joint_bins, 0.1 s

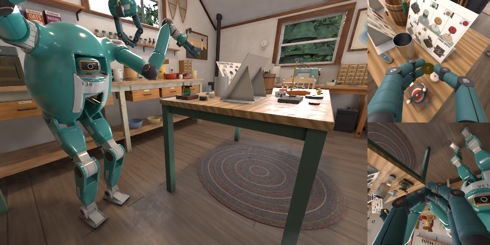R joints 103 53 -44 90 -64 95 31, 481 -47 1063, -20 50 -84, -82 -56 -13, 0, tips 0 -4 144, 12 3 146, -12 3 146. L joints 86 5 44 119 -38 -113 65, 561 419 1065, 65 36 -67, 48 -88 0, 16, tips 0 18 145, 12 -15 147, -12 -16 147. Torso joints 407. Base. Camera 945 -552 936, -43 86 -29, 90 44 -2

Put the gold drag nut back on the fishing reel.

127 128 128 128 128 128 127 0 128 128 128 128 128 128 128 128 128 138 130 147 122 113 128 111 2 128 128 128 128 128 128 128 128 128 129 128 128 128
